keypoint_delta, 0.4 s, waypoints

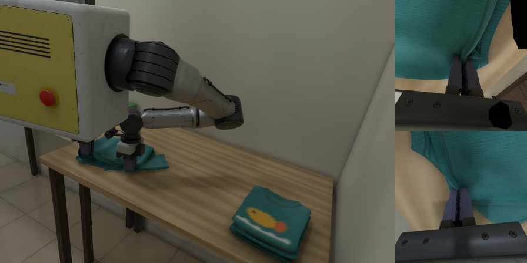R -181 511 801, 0 100 -3, 29 3 96, 3. L -355 502 861, -1 100 -3, -29 -3 -96, 5. Base. Camera 533, 5 40 92, 99 -12 0

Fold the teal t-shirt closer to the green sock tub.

R510471534492496474495502482 L509473535493496472496502480 B500500500
